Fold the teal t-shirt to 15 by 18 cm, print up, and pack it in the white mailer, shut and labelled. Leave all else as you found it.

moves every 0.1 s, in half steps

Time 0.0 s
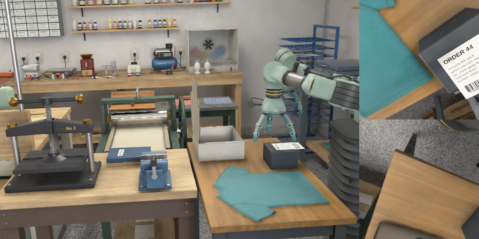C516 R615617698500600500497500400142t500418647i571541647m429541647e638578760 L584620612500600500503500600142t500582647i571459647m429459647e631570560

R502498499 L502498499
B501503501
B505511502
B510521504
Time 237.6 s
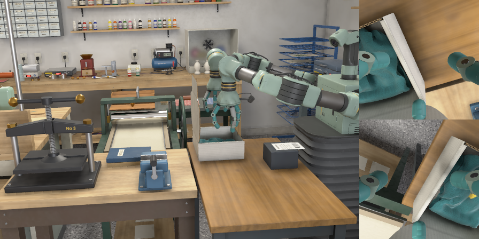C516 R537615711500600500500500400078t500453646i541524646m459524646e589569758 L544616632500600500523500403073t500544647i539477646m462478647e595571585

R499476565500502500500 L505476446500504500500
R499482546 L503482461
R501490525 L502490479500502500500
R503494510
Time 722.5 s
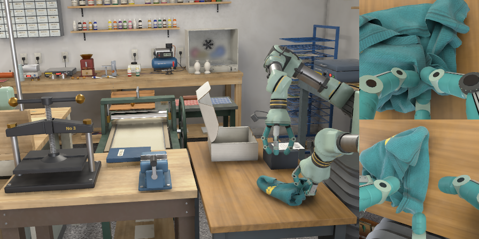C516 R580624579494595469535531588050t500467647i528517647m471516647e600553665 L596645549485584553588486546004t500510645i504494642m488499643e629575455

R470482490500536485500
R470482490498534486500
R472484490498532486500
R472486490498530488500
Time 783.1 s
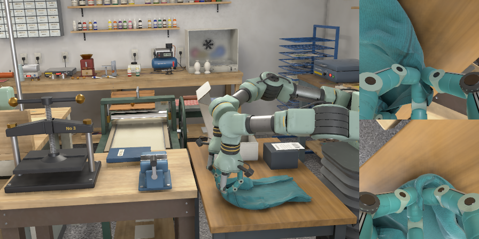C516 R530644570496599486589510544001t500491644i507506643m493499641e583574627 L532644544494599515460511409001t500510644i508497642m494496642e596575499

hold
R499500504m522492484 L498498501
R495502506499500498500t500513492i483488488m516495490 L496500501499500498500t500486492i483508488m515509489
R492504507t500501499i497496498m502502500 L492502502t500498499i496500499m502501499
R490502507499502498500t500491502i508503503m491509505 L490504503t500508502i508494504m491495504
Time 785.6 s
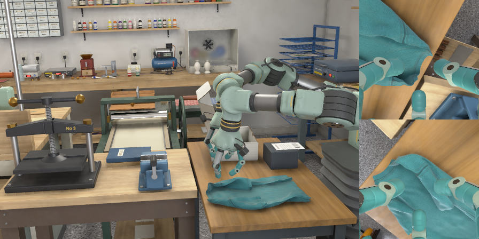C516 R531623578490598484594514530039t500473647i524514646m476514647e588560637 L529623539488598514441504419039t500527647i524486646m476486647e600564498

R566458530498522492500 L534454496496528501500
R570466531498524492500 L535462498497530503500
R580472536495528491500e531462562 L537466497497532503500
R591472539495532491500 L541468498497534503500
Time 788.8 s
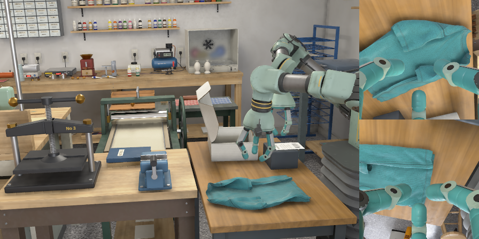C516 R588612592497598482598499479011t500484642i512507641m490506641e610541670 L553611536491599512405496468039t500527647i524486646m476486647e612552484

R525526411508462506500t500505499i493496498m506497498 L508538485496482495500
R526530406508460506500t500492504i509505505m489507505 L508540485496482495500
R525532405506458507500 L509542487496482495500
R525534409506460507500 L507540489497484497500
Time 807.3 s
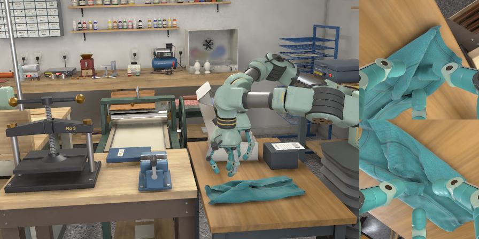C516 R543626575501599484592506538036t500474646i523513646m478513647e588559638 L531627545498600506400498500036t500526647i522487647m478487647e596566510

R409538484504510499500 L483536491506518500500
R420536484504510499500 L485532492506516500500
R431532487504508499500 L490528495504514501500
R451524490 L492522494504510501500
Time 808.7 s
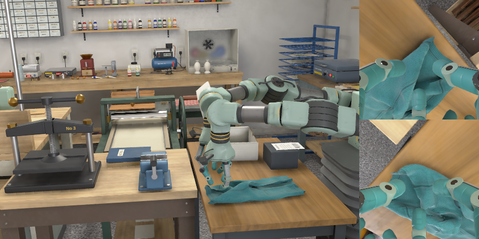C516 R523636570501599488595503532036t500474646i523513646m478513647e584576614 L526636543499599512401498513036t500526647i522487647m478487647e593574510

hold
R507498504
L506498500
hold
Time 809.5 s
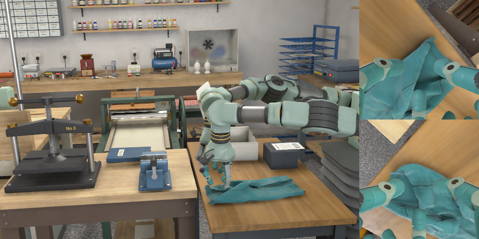C516 R524636571501599488595503532039t500472646i524514646m477513647e584575616 L526636543499599512401498512040t500528647i524486647m476486647e593574510

R502524499 L503524497500490500500
R502532499 L503532495499486498500
R502536499 L503536495499484498500
R501538502 L501538496499484498500
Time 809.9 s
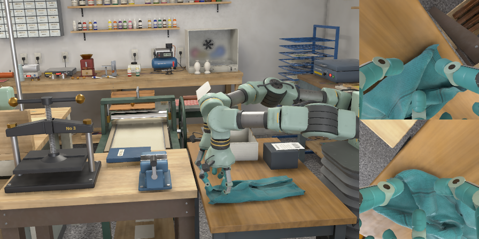C516 R523641570501599488595503532040t500472646i524514646m476514647e583579615 L526641542499599512400499505042t500529647i525486647m475486647e593577509

R501538502 L501538498499484498500
R500536500 L503534497499484498500
R502532499 L503532497498486499500
R502524501 L503522497498488501500
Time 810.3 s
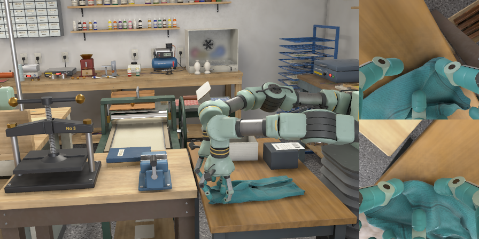C516 R522648570501599488595503532040t500472646i524514646m476514647e582583614 L526648541499599511400500495042t500529647i525486647m475486647e592581508

R505516503 L503516497500492500500
R505508503
L504502501
hold
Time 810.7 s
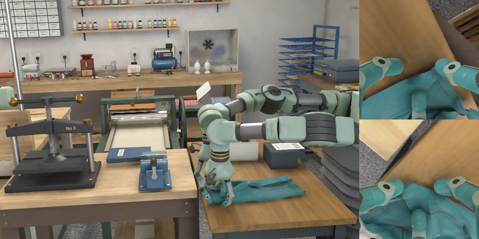C516 R522650570501599488595503532040t500472646i524514646m476514647e582585614 L525650541499599511400500492042t500529647i525486647m475486647e592582508

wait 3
R505500503 L504500501
R507502502 L504502501
R507504502 L504504501
R507506502 L504504501
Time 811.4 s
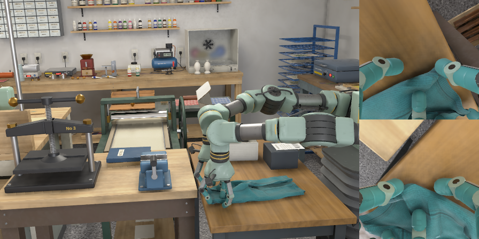C516 R522651570501599488595503532040t500472646i524514646m476514647e582585614 L525651541499599511400500492042t500529647i525486647m475486647e592583508

R505506503 L504506501
R506506500 L504506501
R506506500 L505504503
R508506500t500502500i498499500m501499500 L505504503t500499500i499500500m501501500
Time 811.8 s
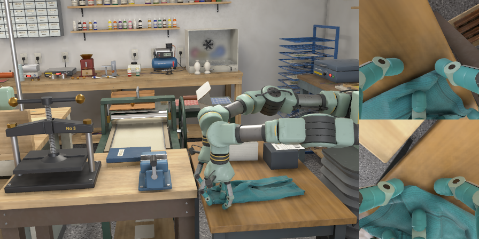C516 R522652570501599488595503532040t500472646i524514646m476514647e582586614 L525652541499599511400500492042t500529647i525486647m475486647e591583508

R508506500t500508497i489494496m511494495 L506504505t500494498i492504497m507504497
Rt500517493i479488490m522487489 Lt500488496i485508494m515508494
R506504498t500523489i471484482m530483481 L504502505t500481492i477513488m523513488
R506498500t500519491m523487485 Lt500478489i475515484m526515484
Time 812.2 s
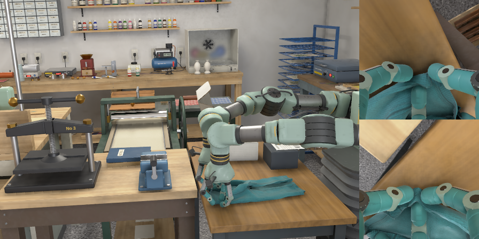C516 R522654569501599488595503532005t500487640i509503639m492503639e582586614 L526653542499599511400500492012t500517643i511494641m489493641e591584508

R508498500t500510496i485493492m515493492 L506500505t500485493i484509490m517510490
R509500502t500504500i491498498m508496498 L507500504t500495500i495501500m507504498
R508504500t500500502i496501501m503499501 L507502504t500501502i502497504m500501502
R508506500t500502500i494500499m505498499 L506502505t500500501i501498503m501501501
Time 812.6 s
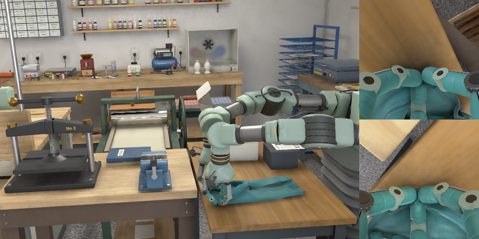C516 R523654569501599488595503532005t500487643i509503642m492503641e582586614 L526653542499599511400500492003t500513643i506498640m492495641e591584508

R508506498t500504499i493499498m506498498 L506502505t500498500m501502501
Rt500506498i491497496m509496496 L506502505t500498500i501499502m500501501
R508506498t500510495i486494492m514493492 Lt500497500i499499501m501502500
R510506499t500513493i482492489m517491489 L505504503t500495499i497501500m504503499
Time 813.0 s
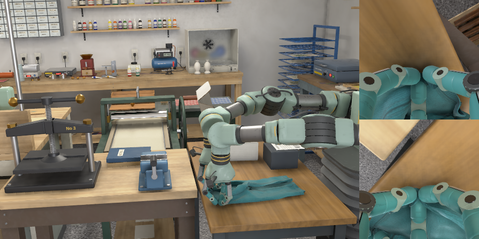C516 R523654569501599488595503532004t500488643i509503642m493503642e582586614 L526653543499599511400500492004t500513644i507497642m493495642e591584508

Rt500515492i479491487m519490487 L506504505t500489495i490505494m510507494
R510504497t500517490i477490484m522488484 L506504507t500484491i483509488m517511488
L506504507t500481489i480510485m520513484
R510506497t500517490i477490483m522488483 L506504507t500481488i480509485m521514483
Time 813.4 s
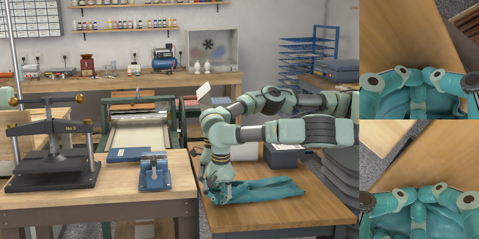C516 R523654568501599488595503532003t500489643i509502642m493503642e582586614 L526653543499599511400500492000t500511644i504500640m494495642e591584508

Lt500481488
R508504500 Lt500481488
Lm520514484
hold
R508506500
hold
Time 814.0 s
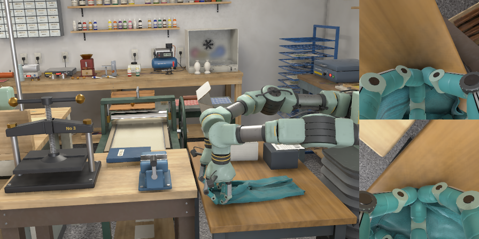C516 R524654568500599488595503532002t500489643i509502642m493503642e582586615 L527653544499599511400500492000t500510644i504501640m495495642e591584508

hold
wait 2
R506500500 L504498501500502500500
R507496502 L505494503498504501500
R507488502 L507486502498506501500
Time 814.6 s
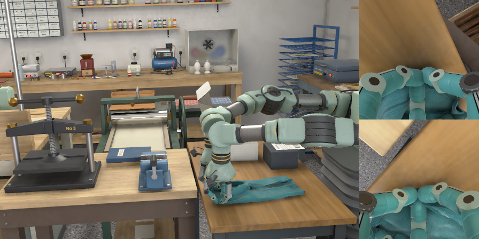C516 R524653568501599488595503532002t500489643i509502642m493503642e582585615 L527653544499599511400500493000t500510644i504501640m496495642e591584508

R509480503t500517490 L507480502498506501500
R511470503t500515492i479491486m520489486 L511470503500506500500t500483490i483506489m518513486
R514464504t500509495i486495492m513493492 L513464502t500489494i490502494m511510492
R516458506t500505498i491498496m508496496 L518458503t500493497i495499499m505507497
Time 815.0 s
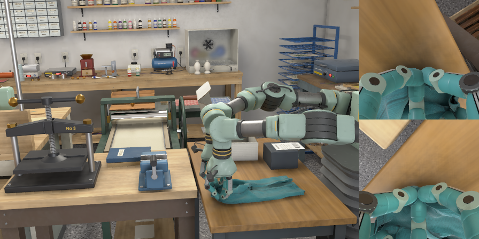C516 R525649568501599488595503532003t500489643i509502643m493504643e582582616 L528649544499599511400500496000t500510644i504501640m496494642e592581508

R518454505 L518454503
R518454505 L520452504i494500498m506507496
R520456504t500506497i490497495m509495495 L520456504t500492496m507507495
R518464505 L518464503i493501497m508507495
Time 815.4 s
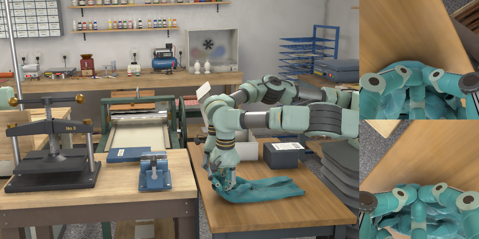C516 R527641569501599488595503532003t500489644i509503643m492504643e583576619 L531641545499599511400500496000t500510645i505500641m495495643e594575506

R514472504501500498500 L513474502
L509482502t500489494i490503495m511509492
Lt500501502i504495505m497501503
R504498501500500500500 Lt500499502i503495505m498501503
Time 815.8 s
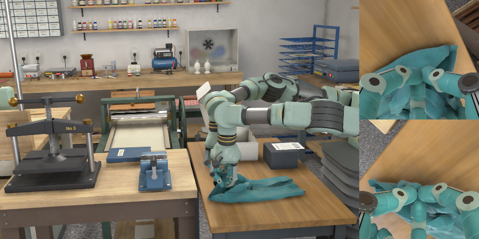C516 R528639569502599488595502532003t500489644i509502643m492504643e584574619 L532639545499599511400500496001t500511646i506499644m493495646e594573505

Lt500498501i501496504m500502502
Lt500495500i498500501m503503500
Lt500499500i501499500m499500500
R505500503 Lt500511500i509494500m490494500
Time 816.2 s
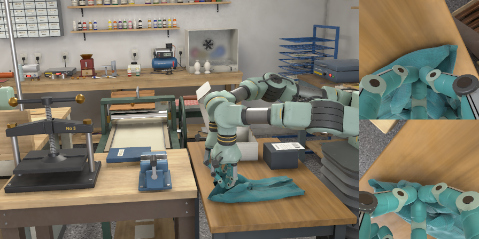C516 R528639569502599488595502532003t500489644i509502643m492504643e584574619 L532639545499599511400500496002t500509647i508495646m492495647e594573505

R503502503498500501500 L502498499500498500500t500515500i512493500m487493500
R501506504494500500500 L499498496500494500500t500512500m489494500
R499510504489500499500 L496498495500492500500
R497514505487500500500 L494498495500490500500
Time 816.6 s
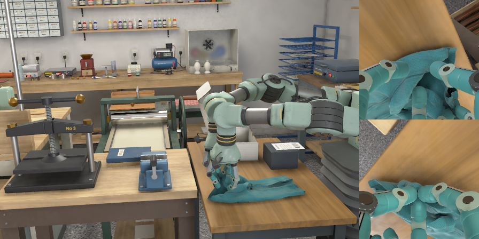C516 R528641569502599484595503532003t500489644i509502643m492504643e583575621 L531639544499599511400500493029t500523647i519489647m481489647e594573505

R497518505485500500500 L494498495499490498500
R496520507484500501500 L494498495499488498500
R496522507483500499500 L493498496498488499500t500501500i501499500m499499500
R496522507483500499500 L493502498498490501500t500509500i508495500m492495500
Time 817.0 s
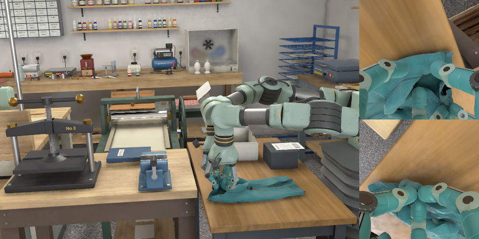C516 R526644570503597475595506531003t500489644i509502643m492504643e582578627 L529639543499599510401501486031t500524647i520488647m479488647e594574507

R496522507484500501500 L494504500498492501500
R496520507484500501500 L496510501500492500500m494497500
R495516506485500500500 L496514501500490500500
R499514504489500499500 L497520503499490498500
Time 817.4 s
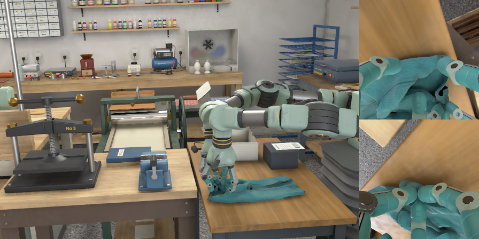C516 R525648571503594467595508531003t500489644i509502643m492504643e581583632 L527641543499600510402501481048t500532647i527484647m472484647e593576508

R501510502492500500500m510495495 L495524504498492499500
L495524504498492499500
L497522503500492500500
Rt500507497 L498516501
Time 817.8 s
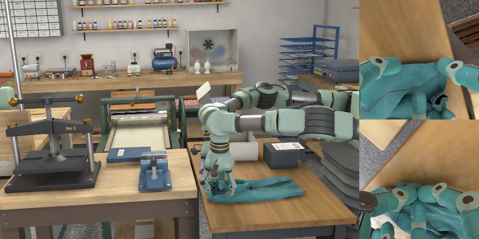C516 R525649571503593464595509531003t500489644i509502643m492504644e580585633 L526645544500600509403502476048t500532647i527484647m472484647e592579511

L501512502500496500500
Ri490497495 L502506499
hold
hold
hold
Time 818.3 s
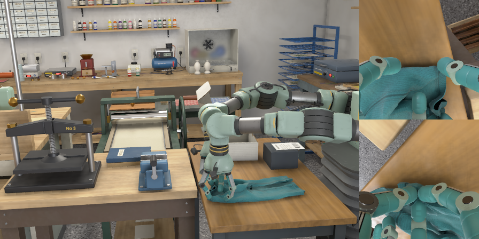C516 R525649571503593464595509531003t500489644i509502644m492504644e580585633 L526647544500600509403502475048t500532647i527484647m472484647e591580512

Ri489496494
hold
R502498499
Rm511494494
R502498499
hold
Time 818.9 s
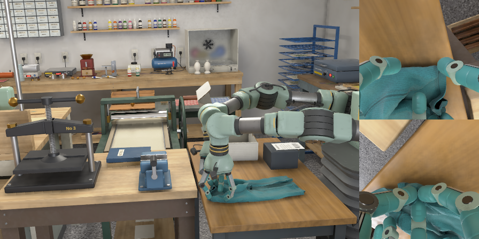C516 R524649570503593464595509531003t500489644i509502644m492504644e580585633 L525647544500600509403502475048t500532647i527484647m472484647e591580512

hold
L504502501
L504506501
L504512501
L504514501
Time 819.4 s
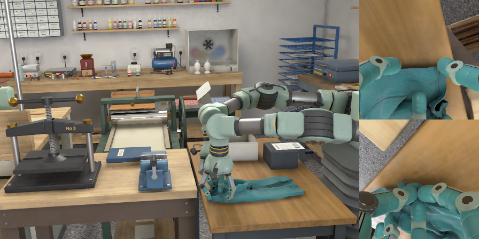C516 R524649570503593464595509531003t500489644i509502644m492504644e580585633 L525648544499600509403502475048t500532647i527484647m472484647e591581512

L504514501
L506512500
R504496501 L506506498501500502500
hold
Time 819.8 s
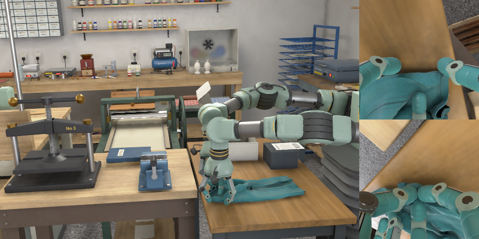C516 R524649570503593464595509531003t500489644i509502644m492504644e580585633 L526650544499600509403502475048t500532647i527484647m472484647e591582511

L504498499
hold
hold
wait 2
L504500501
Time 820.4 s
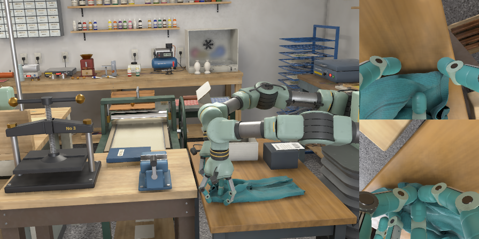C516 R524649570503593464595509531003t500489644i509502644m492504644e580585633 L525651544499600509403501475048t500532647i527484647m472484647e591582511

L504504501
L504506501
L504506501
L504506501
